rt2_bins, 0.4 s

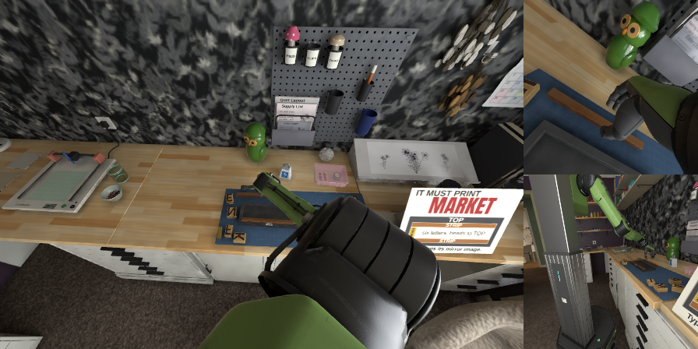R 472 -465 807, 0 0 -100, 64 -77 0, 42, tips 15 18 124, 24 75 125, 6 75 125, -10 40 66. Base. Head -48 50. Camera 102 -57 1583, 43 -48 -77, -74 -67 0

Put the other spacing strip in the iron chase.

0 128 128 120 128 128 128 144 128 128 128 128 128 128 128 128 128 128 128 128 128 128 128 128 128
